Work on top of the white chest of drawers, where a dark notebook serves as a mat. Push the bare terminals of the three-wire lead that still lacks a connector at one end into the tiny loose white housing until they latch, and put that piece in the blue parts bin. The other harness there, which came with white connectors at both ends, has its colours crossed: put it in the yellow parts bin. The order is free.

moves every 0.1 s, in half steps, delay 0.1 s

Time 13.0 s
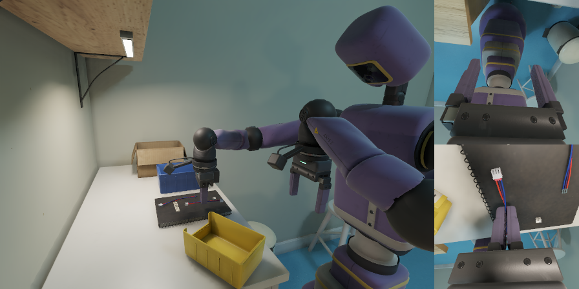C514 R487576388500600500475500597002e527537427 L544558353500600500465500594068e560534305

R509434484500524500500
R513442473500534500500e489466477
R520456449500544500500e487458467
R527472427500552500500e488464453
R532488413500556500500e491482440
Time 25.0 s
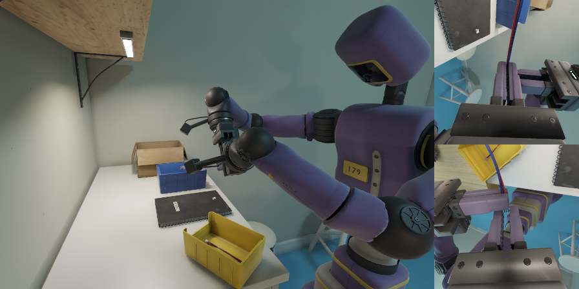C514 R503546377517586453470550581017e529528437 L498547376470550581483414547002e559544314

hold
hold
R502492506502500500500
R497482524
R492492542510500504500
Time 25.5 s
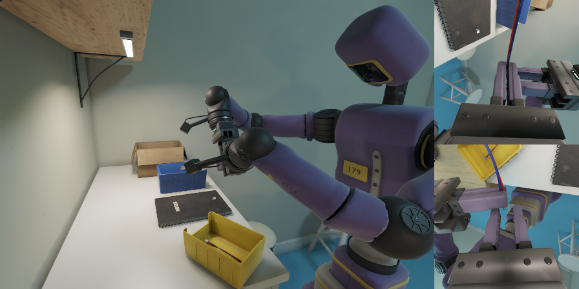C514 R502545380517587453470550581017e530527438 L497547376470550581483414547002e559544314

R485524557524498509500
R479554565533498514500 L504498498500504506500
R477574567539498516500 L504498498495510516500
R477582563541498516500 L504498498489516526500
R482584553539498516500e504512504 L504498500486520535500
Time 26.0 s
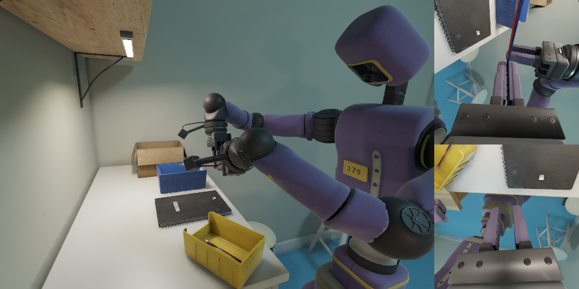C514 R496560397507598482464520591017e532529442 L498547376470550581496414551002e559544314

R488582538533498514500 L504498500486524541500
R495576522522498511500 L504500498484528545500
R500566510512500507500 L504500498480532551500
R502552504 L504498500477536557500
R502532500 L504498500475538563500
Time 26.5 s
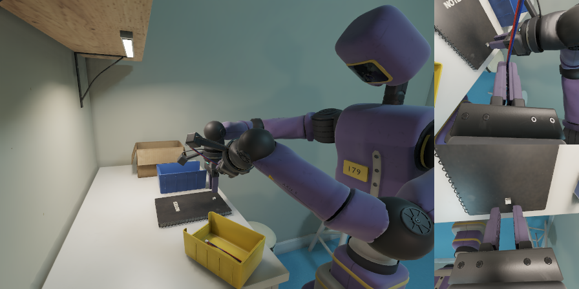C514 R493580403500600500463500593017e533534443 L498547376470550581549435558002e559544314

R504514500 L504498498475542569500
L504498498473546573500
L504498498471546575500
L504498500471546577500
L504498500470548579500
